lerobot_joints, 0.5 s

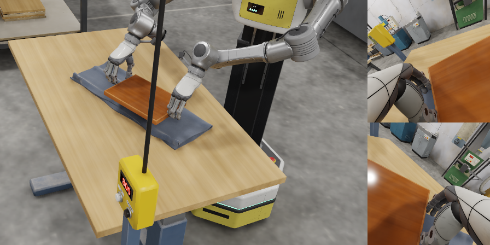R joints -5 52 -9 126 21 -80 62, 500 -463 89, 3 7 -100, 88 -48 -1, 45, tips 14 20 134, 24 81 135, 6 81 135, -11 82 131. L joints 85 10 -102 91 40 -65 111, 593 -203 86, -2 -7 -100, -98 18 1, 45, tips 14 -20 134, 25 -81 135, 6 -82 136, -11 -82 131. Torso joints 769. Camera 2057 149 1143, -79 -17 -59, -30 95 13
{"right_j1.pos": -4.8, "right_j2.pos": 52.1, "right_j3.pos": -8.9, "right_j4.pos": 126.2, "right_j5.pos": 21.1, "right_j6.pos": -80.0, "right_j7.pos": 62.0, "right_grip.pos": 43, "right_thumb_x.pos": 13.6, "right_thumb_y.pos": 20.1, "right_thumb_z.pos": 133.9, "right_index_x.pos": 24.4, "right_index_y.pos": 81.1, "right_index_z.pos": 135.5, "right_middle_x.pos": 6.2, "right_middle_y.pos": 81.3, "right_middle_z.pos": 135.1, "right_ring_x.pos": -11.0, "right_ring_y.pos": 82.2, "right_ring_z.pos": 131.3, "left_j1.pos": 84.7, "left_j2.pos": 9.7, "left_j3.pos": -101.8, "left_j4.pos": 90.7, "left_j5.pos": 39.9, "left_j6.pos": -64.8, "left_j7.pos": 110.8, "left_grip.pos": 43, "left_thumb_x.pos": 13.6, "left_thumb_y.pos": -20.2, "left_thumb_z.pos": 133.9, "left_index_x.pos": 24.6, "left_index_y.pos": -81.2, "left_index_z.pos": 135.5, "left_middle_x.pos": 6.5, "left_middle_y.pos": -81.5, "left_middle_z.pos": 135.5, "left_ring_x.pos": -11.4, "left_ring_y.pos": -81.8, "left_ring_z.pos": 131.3, "t1.pos": 768.9}

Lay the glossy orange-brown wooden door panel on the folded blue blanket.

{"right_j1.pos": -18.7, "right_j2.pos": 49.9, "right_j3.pos": -3.2, "right_j4.pos": 128.6, "right_j5.pos": 17.1, "right_j6.pos": -72.8, "right_j7.pos": 62.2, "right_grip.pos": 43, "right_thumb_x.pos": 13.6, "right_thumb_y.pos": 18.1, "right_thumb_z.pos": 134.9, "right_index_x.pos": 28.8, "right_index_y.pos": 78.1, "right_index_z.pos": 134.7, "right_middle_x.pos": 6.2, "right_middle_y.pos": 81.1, "right_middle_z.pos": 135.2, "right_ring_x.pos": -11.0, "right_ring_y.pos": 82.0, "right_ring_z.pos": 131.3, "left_j1.pos": 82.3, "left_j2.pos": 1.2, "left_j3.pos": -103.3, "left_j4.pos": 87.4, "left_j5.pos": 36.8, "left_j6.pos": -64.9, "left_j7.pos": 112.6, "left_grip.pos": 40, "left_thumb_x.pos": 14.6, "left_thumb_y.pos": -23.2, "left_thumb_z.pos": 133.5, "left_index_x.pos": 28.6, "left_index_y.pos": -79.3, "left_index_z.pos": 135.5, "left_middle_x.pos": 6.5, "left_middle_y.pos": -81.6, "left_middle_z.pos": 135.5, "left_ring_x.pos": -11.7, "left_ring_y.pos": -81.5, "left_ring_z.pos": 131.3, "t1.pos": 769.9}
